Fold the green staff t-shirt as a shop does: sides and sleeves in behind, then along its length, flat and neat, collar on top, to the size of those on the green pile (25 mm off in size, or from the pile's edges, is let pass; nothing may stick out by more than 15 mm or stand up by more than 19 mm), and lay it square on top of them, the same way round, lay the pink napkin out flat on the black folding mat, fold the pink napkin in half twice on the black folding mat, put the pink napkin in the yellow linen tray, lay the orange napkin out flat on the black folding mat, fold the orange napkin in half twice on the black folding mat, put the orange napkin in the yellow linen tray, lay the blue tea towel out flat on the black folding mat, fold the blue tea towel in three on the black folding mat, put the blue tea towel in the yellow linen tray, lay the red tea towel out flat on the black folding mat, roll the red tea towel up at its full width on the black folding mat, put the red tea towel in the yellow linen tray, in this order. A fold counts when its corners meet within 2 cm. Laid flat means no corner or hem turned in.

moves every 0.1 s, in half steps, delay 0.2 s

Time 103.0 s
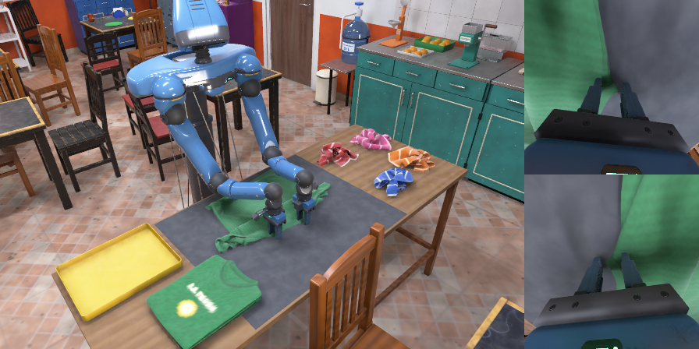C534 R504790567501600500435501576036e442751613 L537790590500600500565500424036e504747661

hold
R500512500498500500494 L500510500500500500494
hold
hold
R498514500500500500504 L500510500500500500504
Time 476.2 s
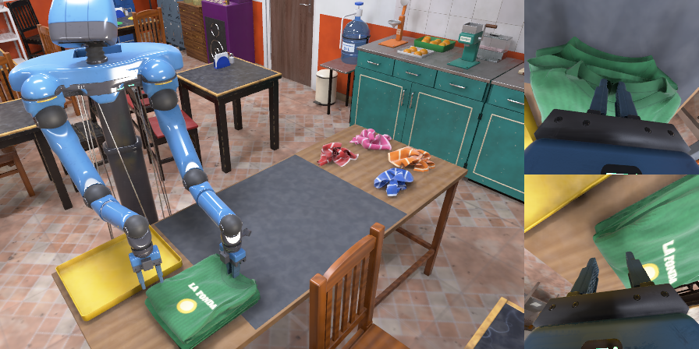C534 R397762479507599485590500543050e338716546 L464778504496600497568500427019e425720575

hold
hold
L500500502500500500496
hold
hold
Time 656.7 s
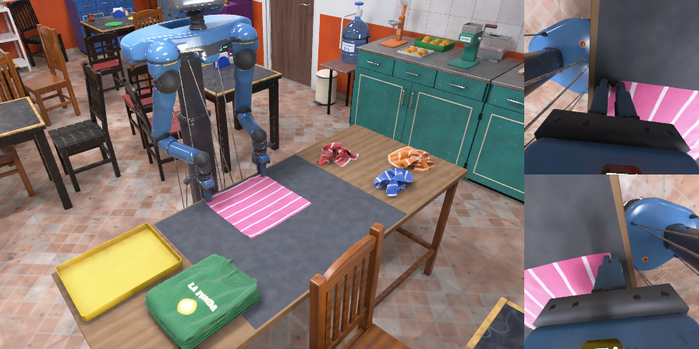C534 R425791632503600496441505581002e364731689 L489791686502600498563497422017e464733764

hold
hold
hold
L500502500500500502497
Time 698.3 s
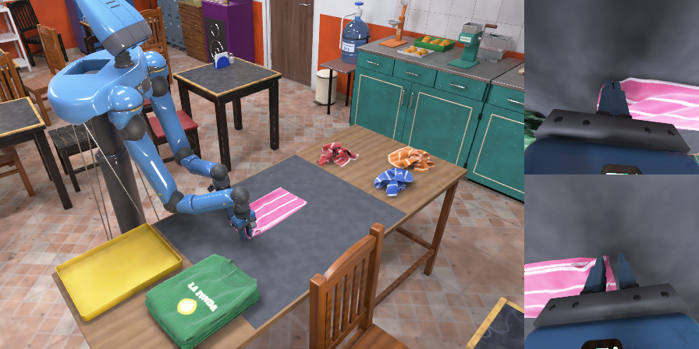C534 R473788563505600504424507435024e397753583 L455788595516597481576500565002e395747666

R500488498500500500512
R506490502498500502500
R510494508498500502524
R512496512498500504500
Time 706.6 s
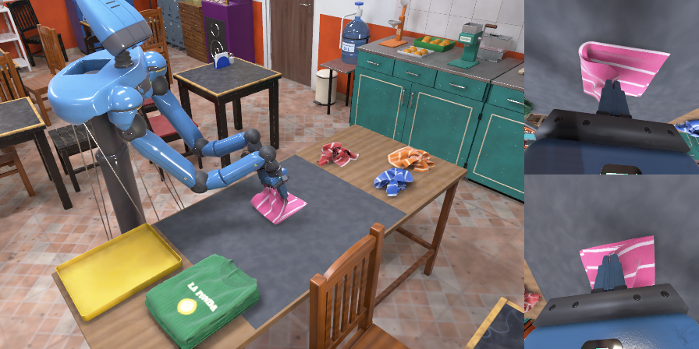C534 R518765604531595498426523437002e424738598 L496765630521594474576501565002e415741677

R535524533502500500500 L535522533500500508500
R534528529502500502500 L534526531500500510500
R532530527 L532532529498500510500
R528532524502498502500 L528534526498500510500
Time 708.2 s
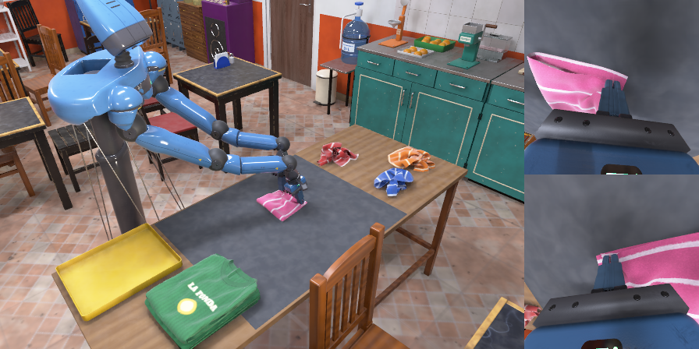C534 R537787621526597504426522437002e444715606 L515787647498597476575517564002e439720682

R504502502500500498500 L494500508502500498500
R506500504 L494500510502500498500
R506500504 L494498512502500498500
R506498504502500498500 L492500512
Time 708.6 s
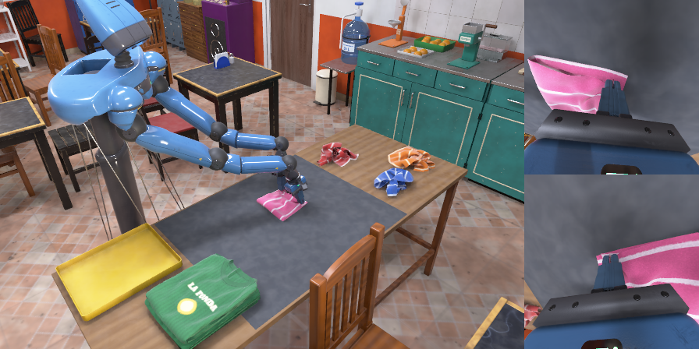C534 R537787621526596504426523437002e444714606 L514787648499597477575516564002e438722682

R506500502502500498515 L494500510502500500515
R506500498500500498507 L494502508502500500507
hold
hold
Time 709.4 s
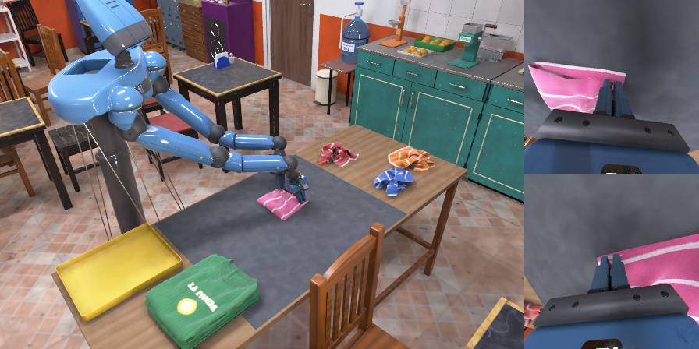C534 R538787622527596505426524437008e446712606 L513787650501597478575514564008e435726683

L500498500
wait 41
R500498500500500500507 L500500500500500500507
R502498502 L502500500
R504498504500500500514 L504500502500500500514
R504498506 L506502504
R504498506 L506502506
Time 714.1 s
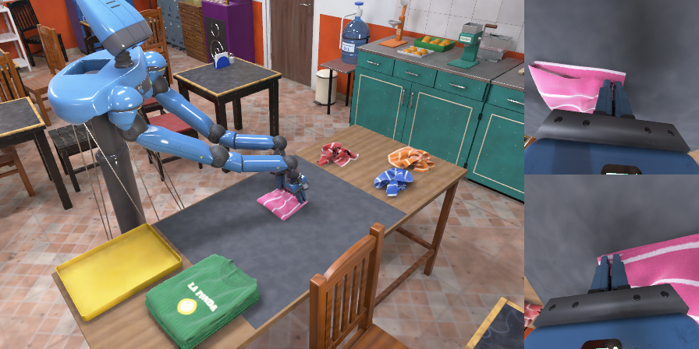C534 R539787622527596505426524437008e446711606 L513787650501597478575514564008e435725683

R504496506 L506500506
R504496504e516462504 L506500506502500498500
R508498506502500496500 L506500508504500496500
R510496508504502490500 L508498508506500492500
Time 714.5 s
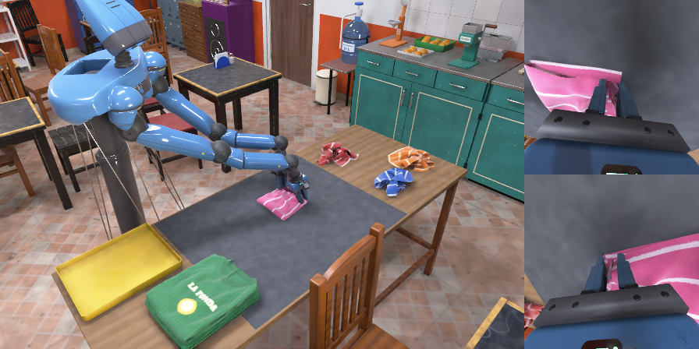C534 R540787623527596505426524437022e448706607 L515788651501597478575514564022e437724684

R508498510506502488500 L510498510508500490500
R510496510506500488500 L510496510508500490500
R510494508506500488500 L508494508508500492500
R508490506506502490500 L508490508508500492500
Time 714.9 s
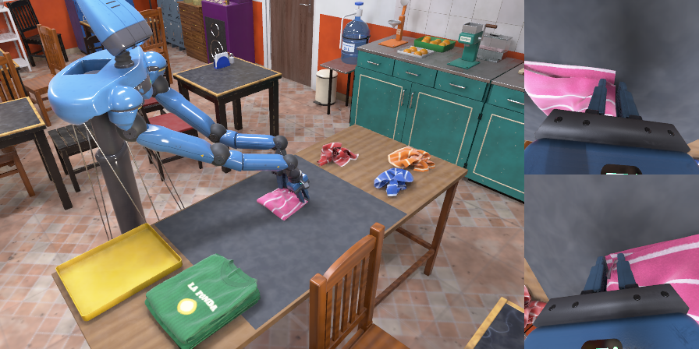C534 R541786625533594507427530438022e446711607 L517788653506598482576507565022e436725683

R506466504 L506466504
R504440502 L502442502
R500432502 L502430502
R500438502 L500436504
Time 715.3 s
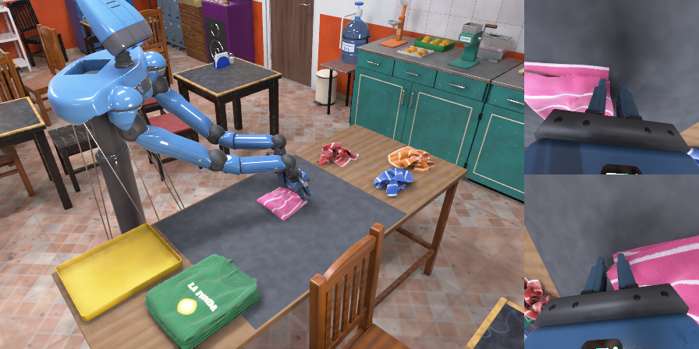C534 R544782626539592510429537440022e443716606 L518784655511599487576500565022e434726683

R500462500 L500460502
R500486500
hold
hold
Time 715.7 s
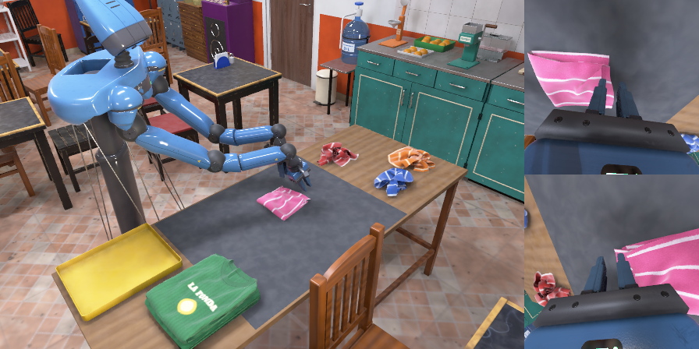C534 R544770627539591510429537440022e442717606 L518771655511598487576500565022e435725683

hold
hold
R498500502500498498500 L496498500 B501501499
R496500502 L496500502 B502502498
R496500502 L496500502500498500500 B502503497
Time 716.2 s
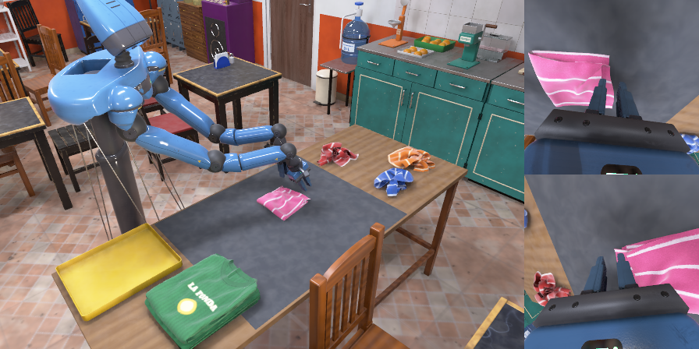C534 R544770627539592510429537440022e442717606 L519771655511599487576500565022e435725683

R496500504 L494500502 B503504497
R494500504500498500500 L492500502500498500500 B504504496
R492500506 L490500504 B504505495
R492500504500498500500 L488500502500498500500 B504506494
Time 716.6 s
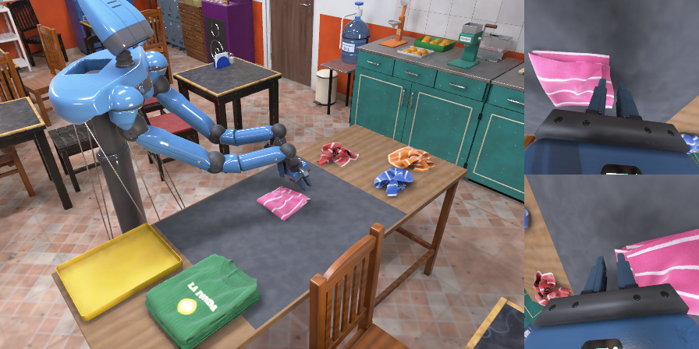C534 R544770627539591510429537440022e442719607 L518772655511599487576500565022e436726684

R490498504500496502500 L488500502500496500500 B505507493
R488498506 L488498504 B506507493
R488500508500498500500 L486498504500498500500 B507507492
R488502508500496500500 L484502504500496500500 B507508491
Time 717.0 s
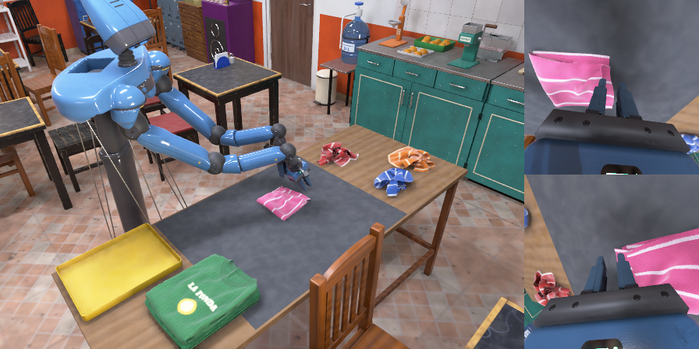C534 R543770627539591511430537440022e442721608 L518772655511599487576500565022e436729685

R488500506500496500500 L484500504500496500500 B508509491
R486500508500496500500 L482498504500496500500 B508510490
R486498510500496500500 L480500506500496500500 B508510490
R486498508500496500500 L480500506500496500500 B509510489
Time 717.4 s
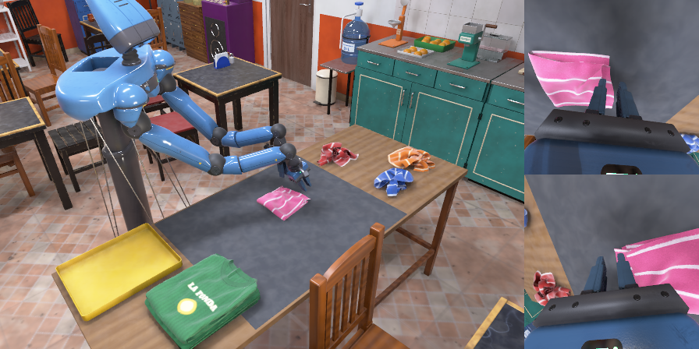C534 R543770627539591511429537440022e442724609 L518771655511598487576500565022e437732687

R484500508500496500500 L480500506500496500500 B510511489
R484502508500494500500 L480500504500496500500 B510512488
R484500510500494500500 L478502504500494502500 B509512488
R482498512500496500500 L478498506500494500500 B510512488
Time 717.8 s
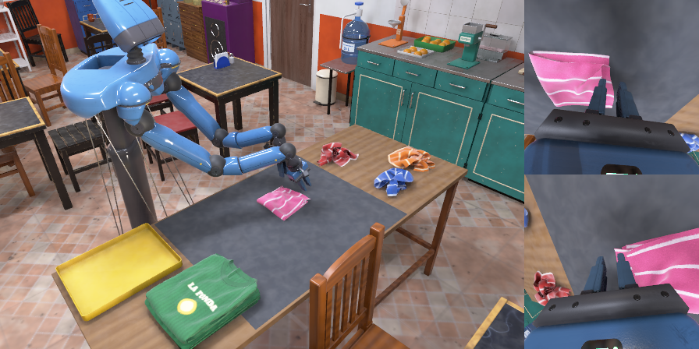C534 R543770627539591510429537440022e442727611 L518771656512598487576500565022e439735690

R482498510500496500500 L476498506500496500500 B510512487
R482500510500494500500 L476500506500496500500 B511512487
R482502510500494500500 L478500504500494500500 B511512487
R482500510500494500500 L478500504500494500500 B511513487
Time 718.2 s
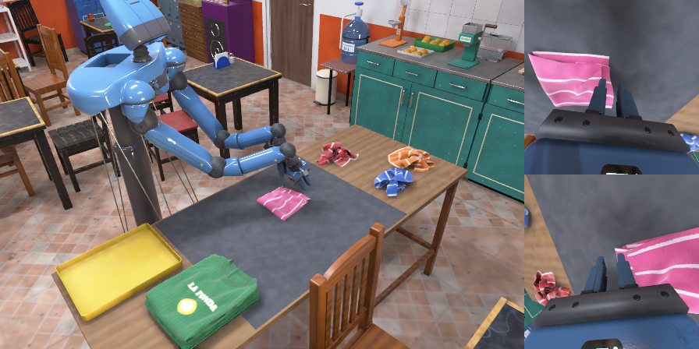C534 R543770627539591510429537440022e442730614 L518771656512598487576500565022e441739693

R482500510500494500500 L476500506502494502500 B510513487
R482498512500496500500 L474500508502496500500 B511513487
R480498512500496500500 L476498506500496500500 B511513486
R480500510500494500500 L476500506500494500500 B511513486
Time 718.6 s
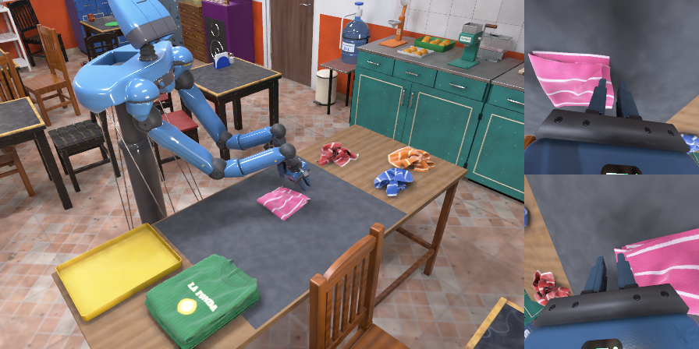C534 R543770627539591511430537439022e442733616 L518772656511599487576500565022e444742696

R482500508500494500500 L478500504500494500500 B511513487
R484500510500494500500 L476500504500494500500 B511513487
R482500512 L478500506500496500500 B510512487
R482498510500496502500 L478500506500496502500 B510512488
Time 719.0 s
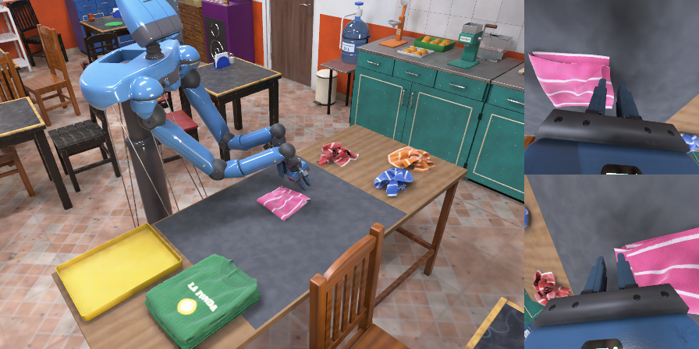C534 R543770627540591510430537440022e442736618 L518771656512598487576499565022e447745699

R482500510500494500500 L478498506500494502500 B510512488
R484500510500494500500 L478500504 B510512488
R484500510500496500500 L480500504500496500500 B509511488
R486500508500496500500 L480500506500496500500 B509511489
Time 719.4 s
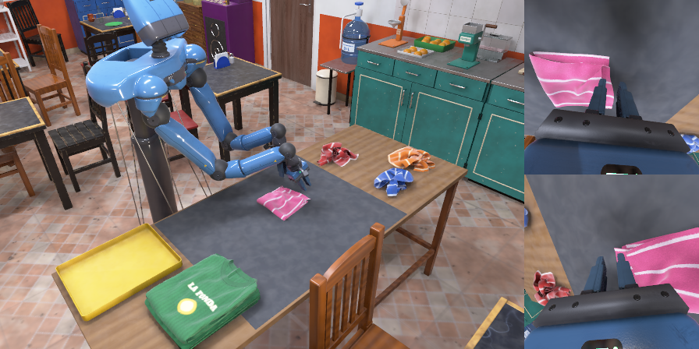C534 R543770627539591510430537440022e443738621 L518771656511599487576500565022e450747702

R484500508500496500500 L480500506500496500500 B509510490
R486498508500496500500 L482500504500496500500 B508509490
R488500506500496500500 L484498504500496500500 B508509490
R486500506500496500500 L484498504500496500500 B507509491
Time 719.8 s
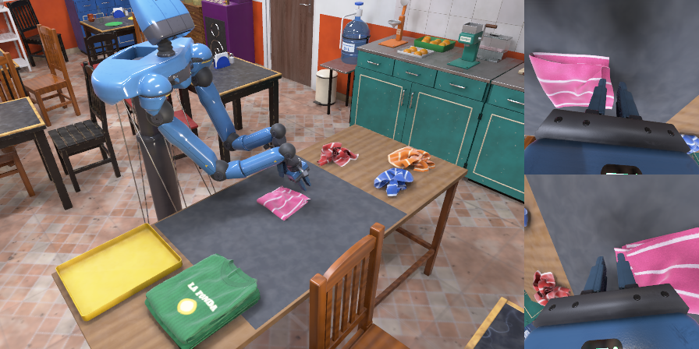C534 R543770627539591510430537440022e444740623 L518772656511599487576500565022e452749704

R488500506 L484500504500496500500 B507508492
R490498506500498500500 L486500504 B506507492
R490498506500496500500 L488498502500498500500 B506507493
R490500504 L488500502500498500500 B505506494
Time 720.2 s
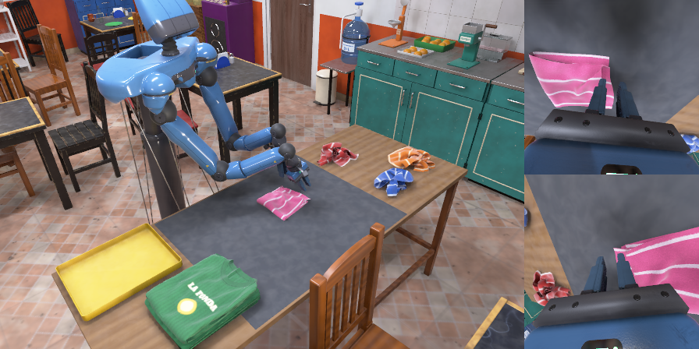C534 R543770627539591510429537440022e444742624 L518772656511599487576500565022e454750706

R492500504502498500500 L488500502500498500500 B504506495
R494500504 L490500502500498500500 B504505495
R494498504500498500500 L492498502500498500500 B503504496
R494498504 B503503497
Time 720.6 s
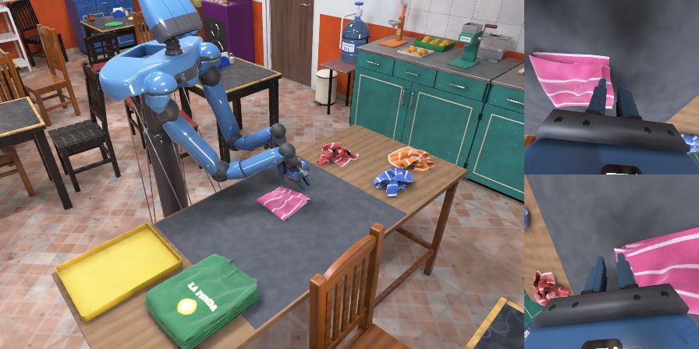C534 R543770627540591511430538440022e444743625 L518772656511598487576500565022e456751708

L496500500 B502502497
B501501498
R498500500 L498500500
hold
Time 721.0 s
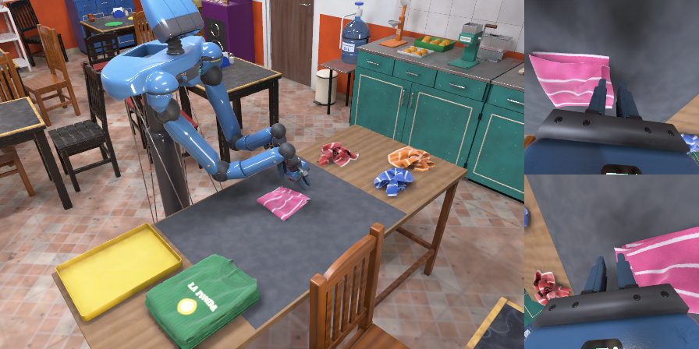C534 R543770627540591510429537440022e445743626 L518771656511598487576500565022e457751708

hold
hold
R500500500500500502500 L502500500500502500497
R500502502496500508500 L506500502494512498507
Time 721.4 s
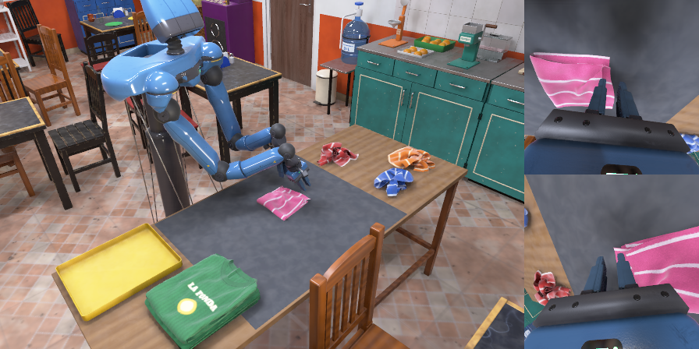C534 R543770627540591511429538440022e444743626 L518771656511598487576500565022e457752709

R498506502494500514500 L514498504490520496490
R500510506494498518500 L526496508488524494500
R502514510492498518504 L536496513486526494492
R504518510492500518500 L542496519486526496500
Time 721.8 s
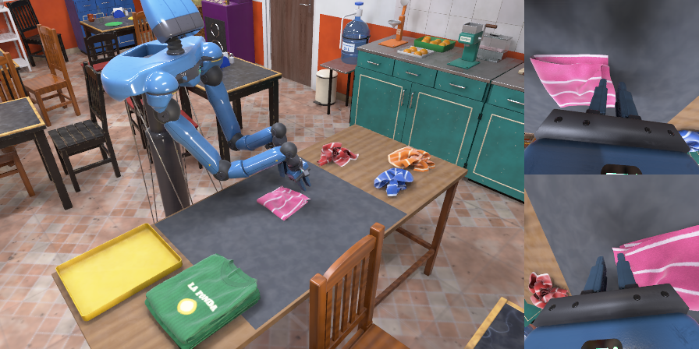C534 R543771627534594508427532439022e447742627 L519771656511598482581501558019e457752710

R506522510492500518509 L548496521488526494490
R506522512492498520500 L552494523488526494500
R504524512492498520500 L552494523488526494500
R504524510492500518500 L552494521486526494500
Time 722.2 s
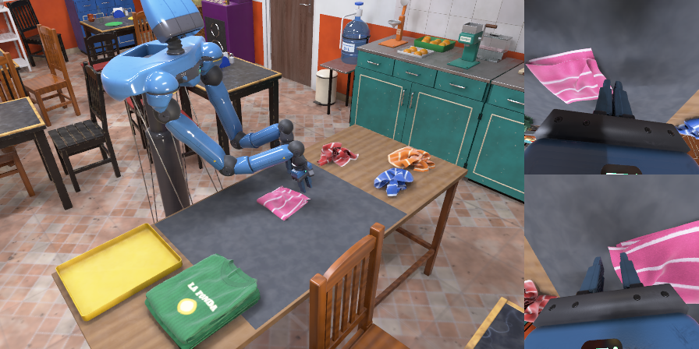C534 R544775629521598503424518437031e454737629 L529771660511595470591502540008e461751713

R502524510494500518500 L548496517486526494492
R500522508494500518500 L542496511488526494500
R500520504492500516500 L536498505488526494500
R500518500 L530500496488526498500
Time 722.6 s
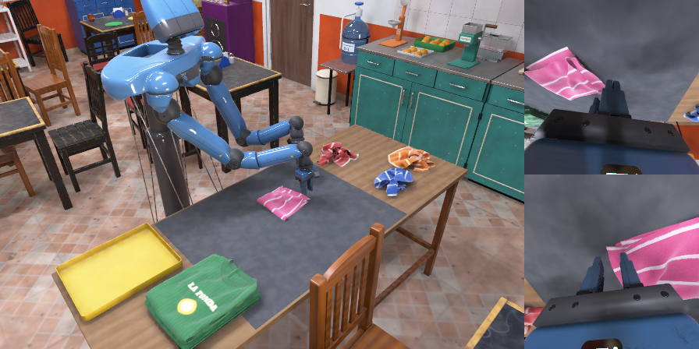C534 R544781632506600498423503436031e461729631 L540770664507591459598502521000e468749716

R500520500498500502500 L528502488486526500500
R498524500 L526504480486528502500
R500522500 L526506478486528502500
R500522500 L528508476486528500500
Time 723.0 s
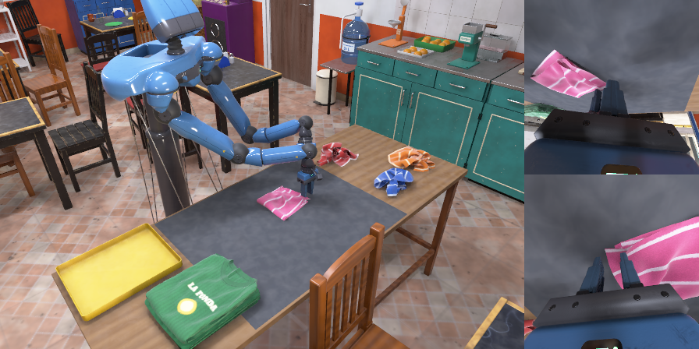C534 R544785632498600494423494436031e465724632 L547770663499586449600501500000e476745716

R500518500 L524510478488528500500
R500514500 L516506484488528502500
R500508500 L510502490488524502500
L504500494492514500500
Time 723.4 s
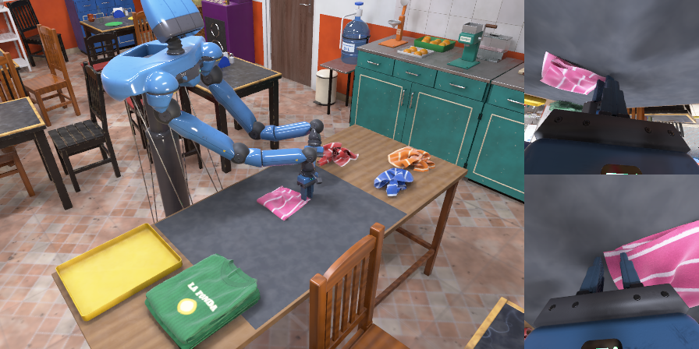C534 R544790632498600494423494436031e466724633 L553772658486580442597501478000e486738715

hold
hold
R500506500500500500497 L502500500500500500500
hold
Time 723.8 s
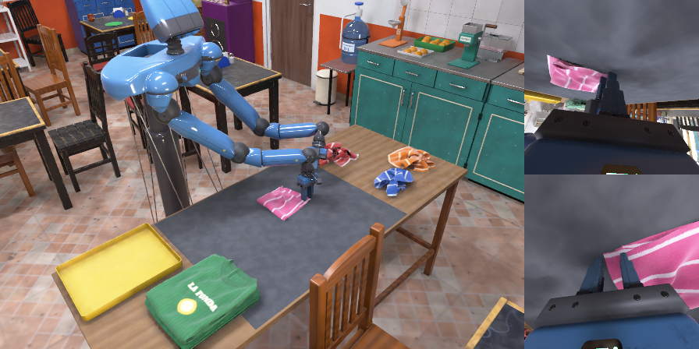C534 R544791632498600494423495436031e466723633 L554772656479577440594500466000e490734714

R498506500500500500494
L500502500
R498506498500500502492
R498506498 L500500500
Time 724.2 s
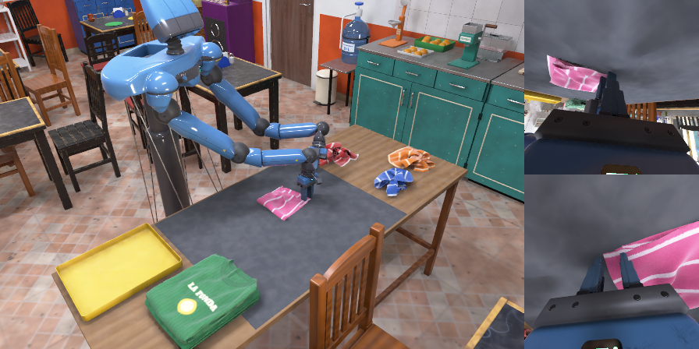C534 R544791632498600494423494436026e466723633 L554772657479577439594500466000e490734714

R498506498500500500496
R496506498
R496506496500500500497
R496506496
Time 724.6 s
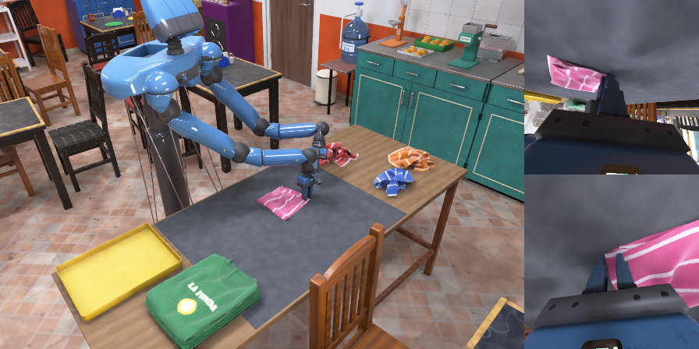C534 R544791632497600493423494436020e466723632 L554772657479577440594500466000e490734714

R496506498498500500497
R496506498
R496506496500498502497
R494506496
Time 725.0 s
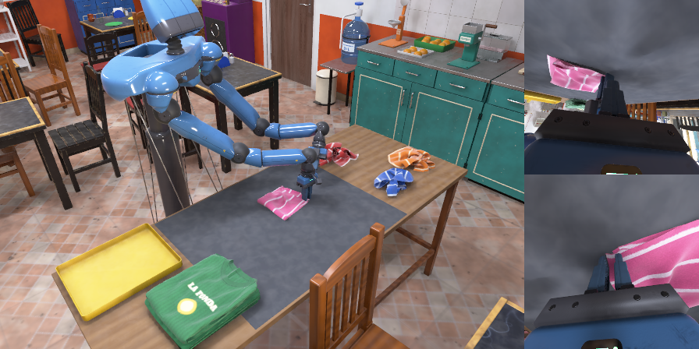C534 R544791632497600493423493436015e466724632 L554772657479577440594500466000e490734714

R494506496500500502497
hold
R496506498498500500495
R494506498498500500495
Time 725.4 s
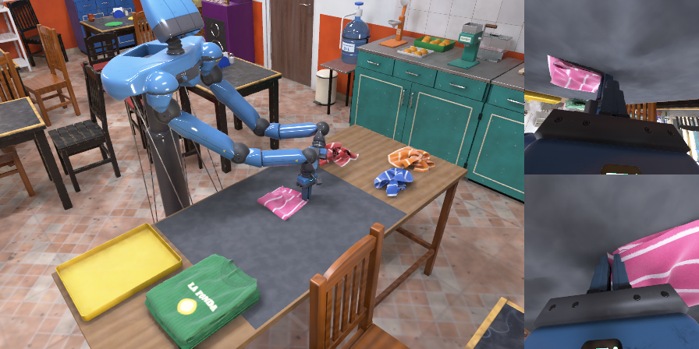C534 R543791631496600493424492436010e466724632 L554772657479577440594500466000e490734714

R494506498
hold
hold
hold
hold
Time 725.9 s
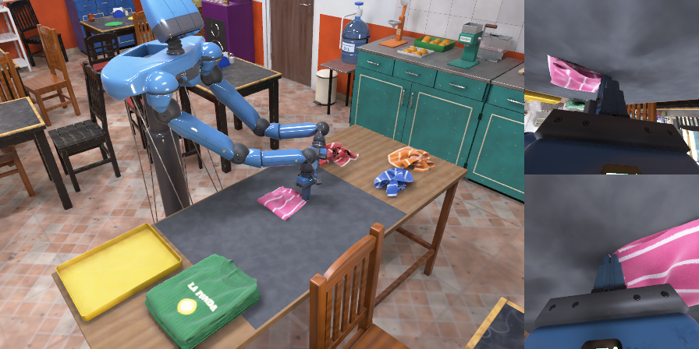C534 R543791631496600492424492436002e465724632 L554772657479577440594500466000e490734714

hold
hold
hold
L502502498
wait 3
R498502498504500496500
R496494498508500490500
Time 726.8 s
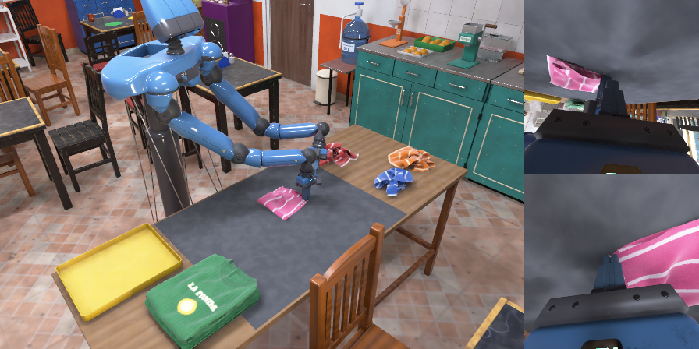C534 R543791631496600492424492436002e465724632 L555772656479577440594500466000e491733714

R494484496510500486500
R494476494510500486500
R492472494510500486500
R490474492510500486500 L498500498
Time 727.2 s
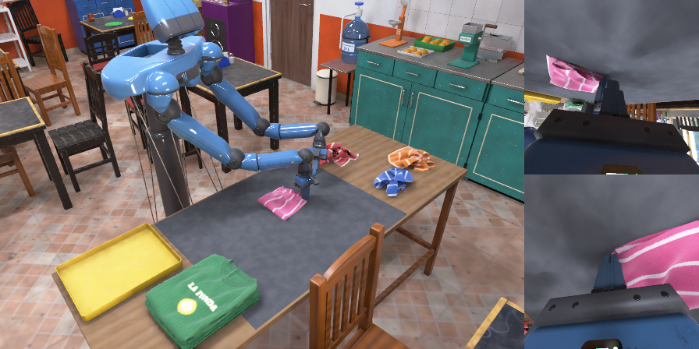C534 R542788630504600498424502435002e461730631 L555773656479577440594500466000e491734714

R486478490510500486500 L494504490498506502500
R482480486512502484500 L490508478496512502500
R478480480514502482500 L487514462496514502500
R474478474514500482500 L481516448494514502500
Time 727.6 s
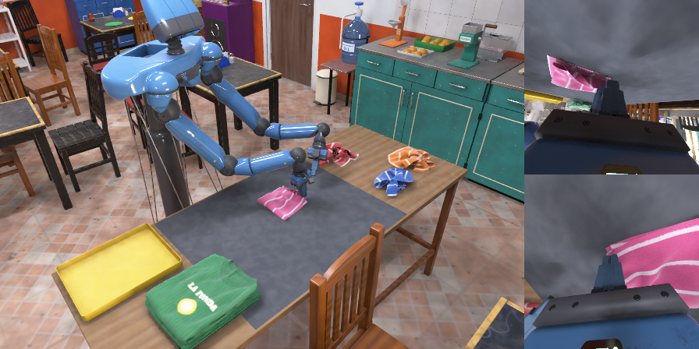C534 R540783628515599506424515436002e453737628 L554773655476576439593500463000e491733713

R474480474514500482500 L479518444494514502500
R474482476514500482500 L479520448496512502500
R480486482514500482500 L483516460496512502500
R488490490512500484500 L486510472494512502500
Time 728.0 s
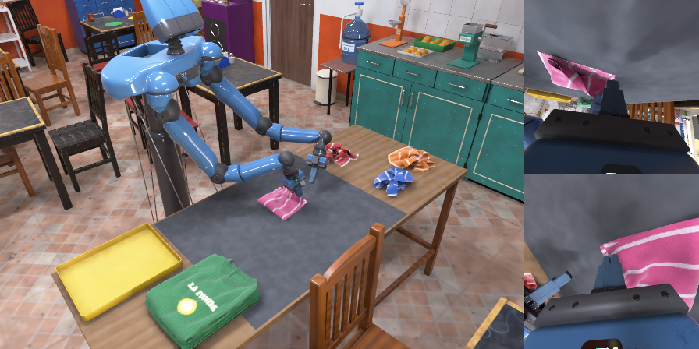C534 R534778623529594516427532439002e442745624 L550777644468573440588500453000e493729708

R496494496508500490500 L494506488496508502500
L498502498
hold
hold
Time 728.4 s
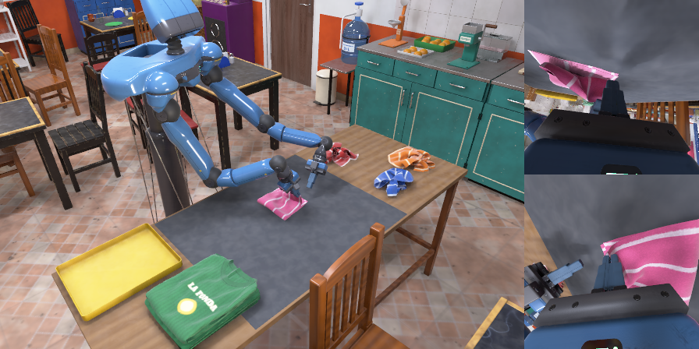C534 R532776621538590523431544442002e435749622 L547780639462571440585500447000e496724704

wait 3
L500498500
hold
hold
L490504490
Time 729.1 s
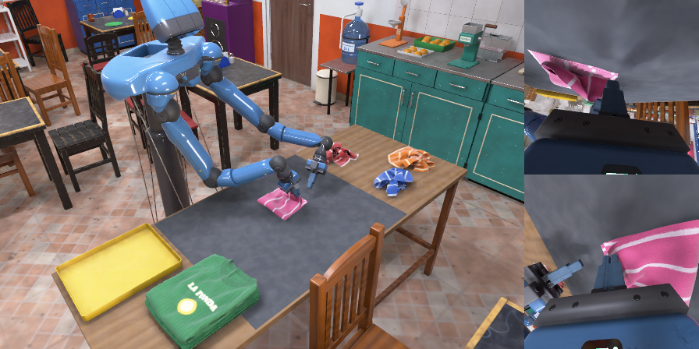C534 R532776621538590523431544442002e435749622 L547779639463571440585500447000e496724704

L480508476
L471514462
L467520455
L467520457
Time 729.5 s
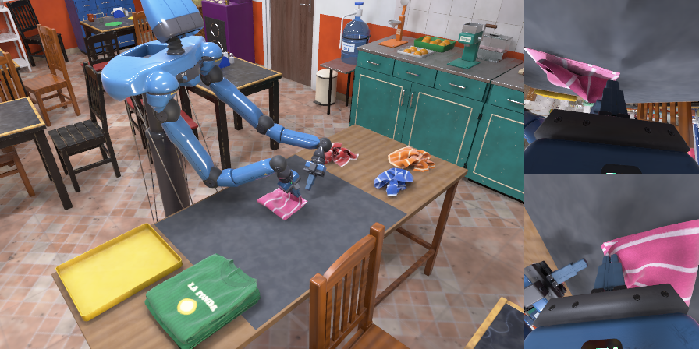C534 R532776621538590523431544442002e435749622 L545781635463571440585500447000e495725703

L475516464
L480512472
L486508480
L490508488
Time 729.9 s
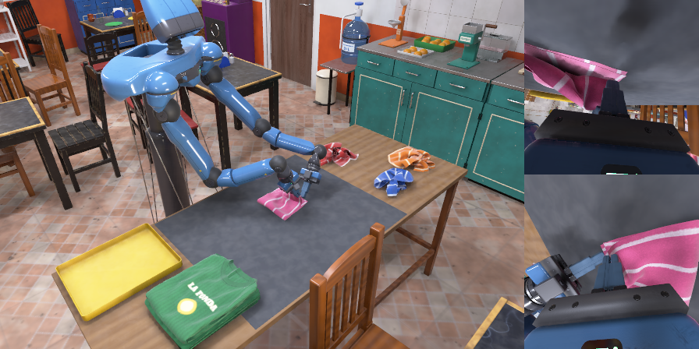C534 R532776621538590523431544442002e435749622 L538785626463571440585500447000e491727699

L494508494
L496508498
L498510498
L498508498
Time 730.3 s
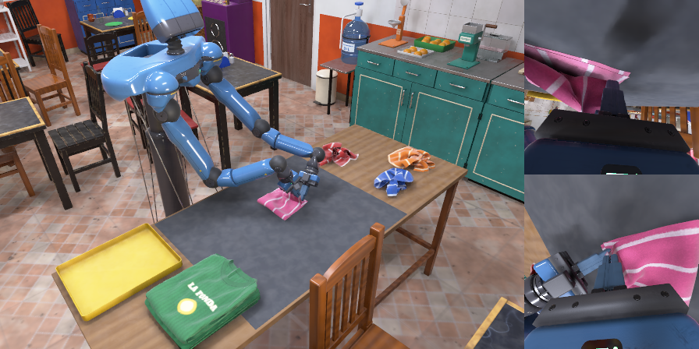C534 R532776621538590523431544442002e435749622 L536787624463571440585500447000e490727697

L500506500
L502504502
L502504504
L506504508
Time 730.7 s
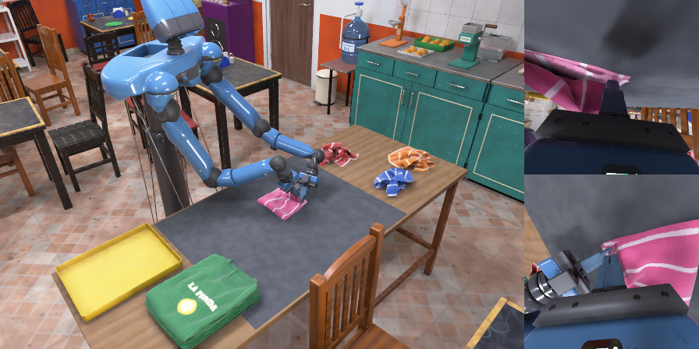C534 R532776621538590523431544442002e435749622 L536788623463571440585500447000e491726697

L508504510
L510504512
L510502512
L508502508
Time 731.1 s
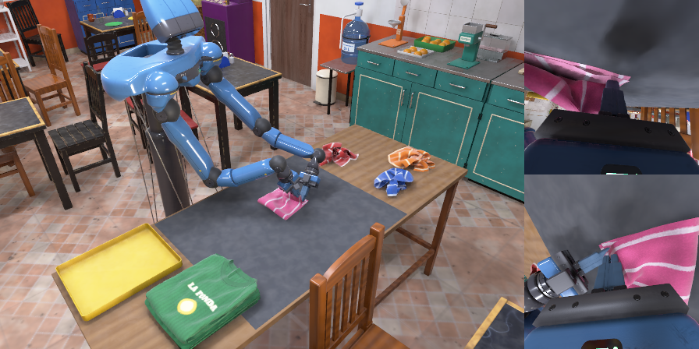C534 R532776621538590523431544442002e435749622 L537788625463570440585500447000e492726697

L506504506
hold
L500502502
L500500502
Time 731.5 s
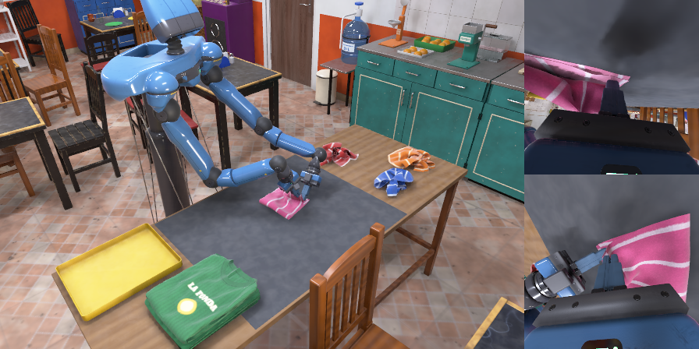C534 R532776621538590523431544442002e435749622 L539788626463570440585500447000e493724698

L500496502
L502490504
L504484506
L512478516
